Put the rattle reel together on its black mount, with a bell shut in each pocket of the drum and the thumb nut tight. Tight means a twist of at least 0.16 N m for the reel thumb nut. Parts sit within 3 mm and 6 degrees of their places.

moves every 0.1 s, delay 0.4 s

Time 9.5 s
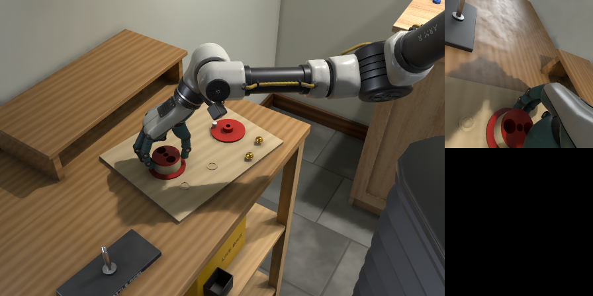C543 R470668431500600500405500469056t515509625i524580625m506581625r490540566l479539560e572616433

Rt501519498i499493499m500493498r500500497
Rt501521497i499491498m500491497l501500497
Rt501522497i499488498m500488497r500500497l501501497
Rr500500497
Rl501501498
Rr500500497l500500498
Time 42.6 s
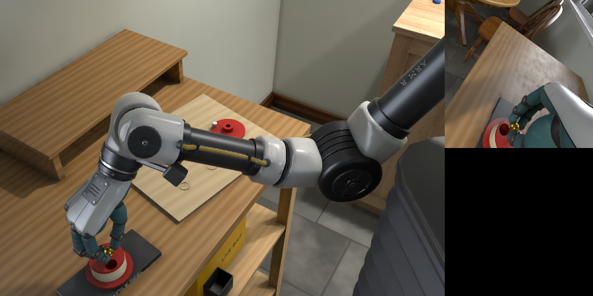C543 R453656364501600500431501428008t515535624i524559626m506557625r490543556l478542551e545621381

hold
R502498499
R503498500
R503498500
R503498500
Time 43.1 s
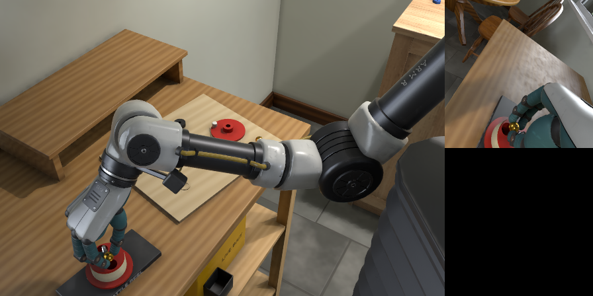C543 R453658364500600500431500428008t515535624i524559626m506557625r490543556l478542551e545621381

R502498499
hold
hold
hold
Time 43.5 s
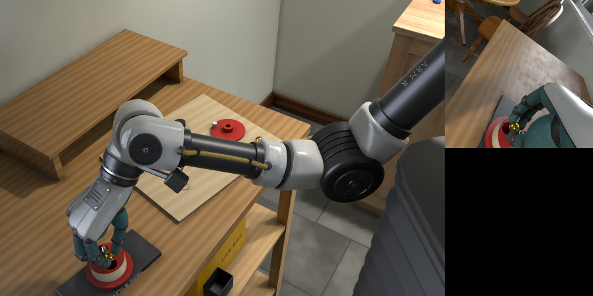C543 R454658364500600500431500428008t515535624i524559626m506557625r490543556l478542551e546621381

R500500499
R500501498
R500502497i498491497
R500502497
R500502498
R500502498
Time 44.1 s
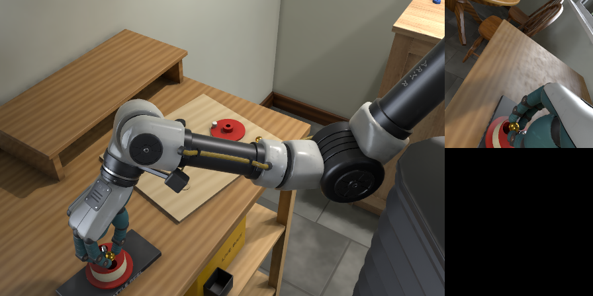C543 R454658364500600500431500428008t515535624i524559626m506557625r490543556l478542551e546621381

R500502499
R501501499
hold
hold
